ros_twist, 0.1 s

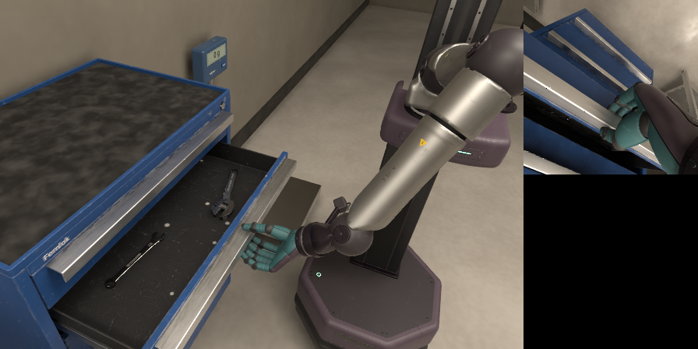R 498 -302 63, -1 -100 1, 0 -1 -100, 7, tips 15 30 124, 21 55 125, 5 50 124, -13 54 123, -28 64 109. Camera 1016 -75 659, -74 -29 -61, -40 92 5

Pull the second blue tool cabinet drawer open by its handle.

twist: {linear: {x: 0.001, y: 0.248, z: 0.002}, angular: {x: 0.00, y: 0.00, z: 0.00}}
gripper: {position: 0.000}
thumb: {thumb_x: 0.000, thumb_y: 0.000, thumb_z: 0.000}
index: {index_x: 0.000, index_y: 0.000, index_z: 0.000}
middle: {middle_x: 0.000, middle_y: 0.000, middle_z: 0.000}
ring: {ring_x: 0.000, ring_y: 0.000, ring_z: 0.000}
little: {little_x: 0.000, little_y: 0.000, little_z: 0.000}
